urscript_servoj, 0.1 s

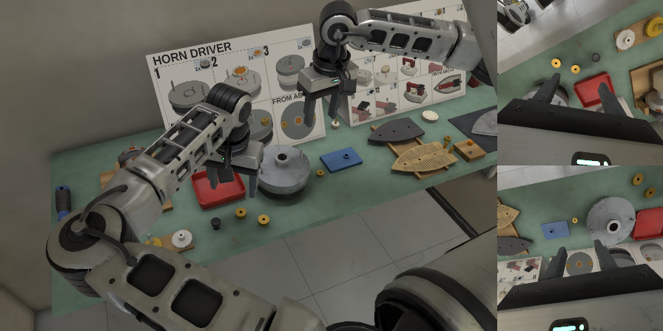R joints 94 19 -86 76 -87 97 -123, 509 -72 182, -1 0 -100, 0 100 0, 52. L joints 85 39 -85 98 86 -92 17, 460 161 117, 0 0 -100, 66 75 0, 72. Torso joints 381. Base. Camera 37 322 677, 61 -28 -74, -43 -90 -1
servoj([1.6461, 0.3298, -1.4971, 1.3181, -1.5239, 1.6902, -2.1484]) # right
rq_move(135) # right
servoj([1.4841, 0.6872, -1.4834, 1.7120, 1.5075, -1.6110, 0.2954]) # left
rq_move(88) # left
set_torso([0.381])
set_base([0.000, 0.000, 0.0000])

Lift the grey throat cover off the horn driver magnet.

servoj([1.6034, 0.1935, -1.5203, 1.2247, -1.5596, 1.6369, -2.1098]) # right
servoj([1.4830, 0.6859, -1.4844, 1.7106, 1.5071, -1.6108, 0.2953]) # left
set_base([0.000, 0.000, -0.0001])
